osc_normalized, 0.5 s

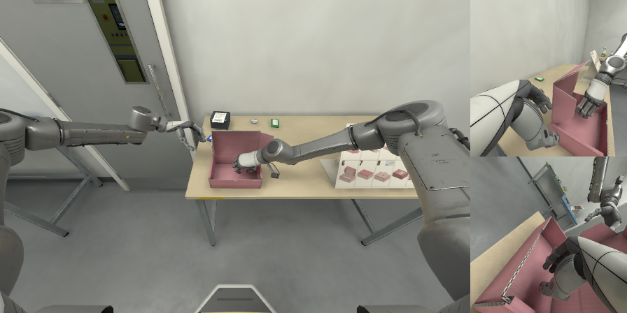R 629 -42 46, 35 6 -94, 4 100 7, 26, tips 15 31 134, 25 72 136, 6 73 135, -11 74 131. L 677 169 177, -28 -53 -80, -76 63 -15, 46, tips 13 -19 134, 25 -82 135, 7 -82 135, -12 -83 132. Base. Head 0 45. Camera 141 1 636, 70 0 -71, 0 -100 0

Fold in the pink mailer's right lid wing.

[-0.062, -0.401, 0.516, 0.105, 0.099, -0.012, 0.28, -0.012, -0.049, 0.000, -0.001, 0.040, 0.001, 0.000, 0.033, -0.001, 0.000, 0.027, 0.000, -0.306, 0.111, -0.036, 0.241, -0.423, -0.324, 0.27, 0.001, -0.023, 0.000, 0.000, 0.011, 0.000, 0.000, 0.011, 0.000, 0.000, 0.017, 0.000, 0.000, 0.000, 0.000, 0.000, 0.000]
